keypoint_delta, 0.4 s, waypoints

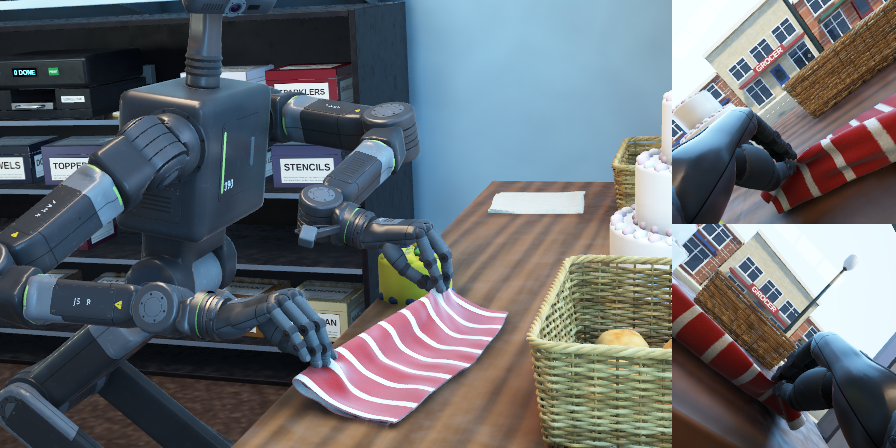R -44 462 1231, 67 65 -36, 64 -75 -14, 0, tips 15 42 124, 22 52 126, 3 49 126, -13 47 122, -27 49 109. L 125 453 1480, 53 81 -26, -72 59 36, 0, tips 15 -39 124, 22 -51 126, 5 -51 126, -13 -47 122, -28 -49 109. Camera 1315, -1 23 97, 100 6 0

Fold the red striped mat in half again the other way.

R500499499497503501503497500t507545471i495471485m502486491r500500500l500500500 L499501500t507456472i495529484m500514492r500500500l500499500
